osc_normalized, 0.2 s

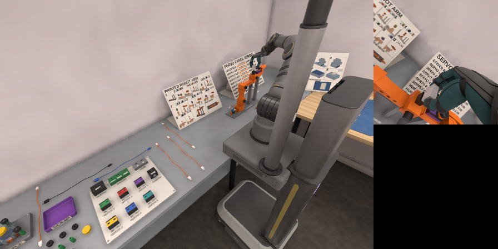R 429 -418 302, 6 2 -100, 99 -10 5, 22, tips 13 20 104, 20 57 106, 5 52 104. Base. Camera -233 646 785, 65 -43 -62, -62 -78 -11

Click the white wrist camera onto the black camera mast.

[-0.004, -0.003, -0.008, 0.000, 0.000, 0.000, 0.84, 0.000, 0.000, 0.000, 0.000, 0.000, 0.000, 0.005, 0.009, 0.003, 0.000, 0.000, 0.000]
